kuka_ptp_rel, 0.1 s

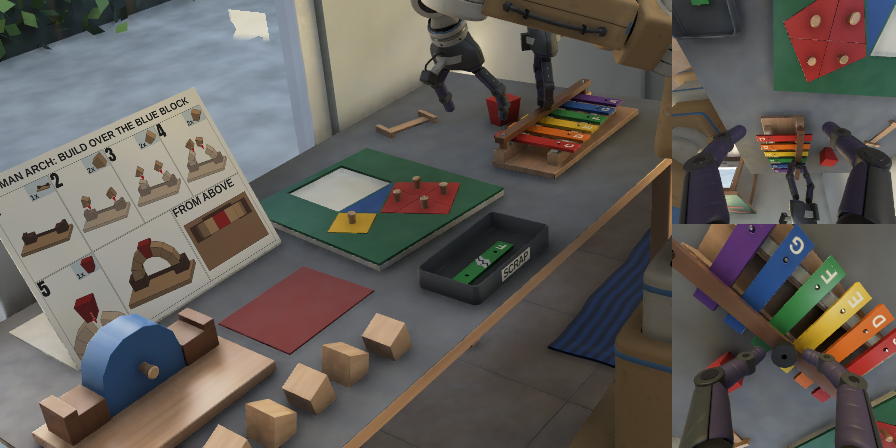R joints 121 -1 -124 91 -56 26 56, 405 -87 81, 0 0 -100, -59 81 0, 42, tips 0 -30 146, 0 29 146. L joints 124 41 -109 107 -67 32 -23, 388 207 173, -5 -33 -94, 100 -8 -2, 89, tips 0 53 146, 0 -53 147. Torso joints 380. Base. Camera -365 1478 749, 58 -67 -46, -79 -59 -13

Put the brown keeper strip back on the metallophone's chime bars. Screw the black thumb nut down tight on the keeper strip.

R: PTP_REL {A1 0.99, A2 -0.94, A3 -1.79, A4 0.30, A5 2.35, A6 0.73, A7 -10.75}
R: GRIP(42.3)
L: GRIP(89.6)
